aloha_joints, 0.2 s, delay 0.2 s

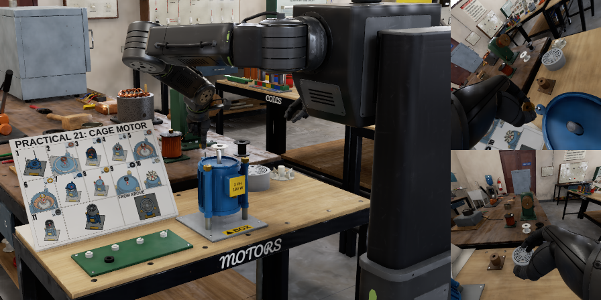R joints 41 70 -64 115 31 -28 102, 526 -224 1022, 23 67 -71, 95 -32 0, 35, tips 13 15 104, 20 63 105, 5 63 105, -8 34 56, -18 33 50. L joints 90 33 -116 95 55 -35 52, 562 74 978, -1 0 -100, -84 54 1, 8, tips 13 -24 104, 13 -52 105, 6 -38 53, -9 -35 47, -18 -35 43. Torso joints 842. Base. Camera -795 942 1412, 79 -55 -27, -57 -82 -1
[1.565, 0.579, -2.030, 1.665, 0.963, -0.615, 0.911, 0.10, 0.013, -0.024, 0.104, 0.013, -0.052, 0.105, 0.006, -0.038, 0.053, -0.009, -0.035, 0.047, -0.018, -0.035, 0.043, 0.715, 1.226, -1.121, 2.001, 0.547, -0.486, 1.784, 0.43, 0.013, 0.015, 0.104, 0.020, 0.063, 0.105, 0.005, 0.063, 0.105, -0.008, 0.034, 0.056, -0.018, 0.033, 0.050, 0.842, 0.000, 0.000, 0.000]

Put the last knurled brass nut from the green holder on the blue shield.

[1.549, 0.562, -2.024, 1.646, 0.951, -0.605, 0.910, 0.00, 0.014, -0.039, 0.100, 0.015, -0.038, 0.100, 0.006, -0.038, 0.053, -0.009, -0.036, 0.047, -0.018, -0.034, 0.043, 0.716, 1.227, -1.122, 2.000, 0.549, -0.484, 1.782, 0.43, 0.012, 0.016, 0.104, 0.020, 0.063, 0.105, 0.005, 0.062, 0.105, -0.008, 0.034, 0.056, -0.017, 0.033, 0.050, 0.842, 0.000, 0.000, 0.000]
